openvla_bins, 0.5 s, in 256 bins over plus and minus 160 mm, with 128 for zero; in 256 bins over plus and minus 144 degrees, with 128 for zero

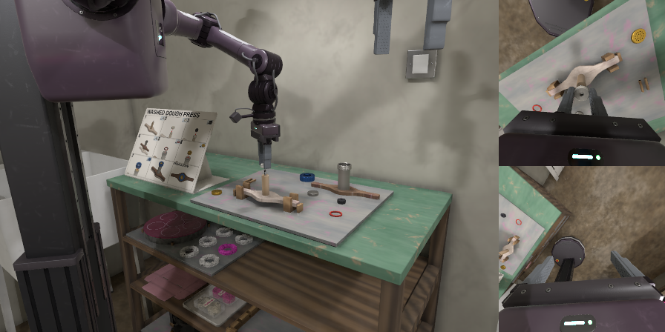R 203 -161 448, 4 96 27, 13 27 -95, 110. L 46 -9 1022, 4 96 27, -31 -25 92, 29. Camera 1253, -4 -96 -27

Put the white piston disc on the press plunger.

128 128 128 128 128 128 255 128 138 129 128 128 128 53
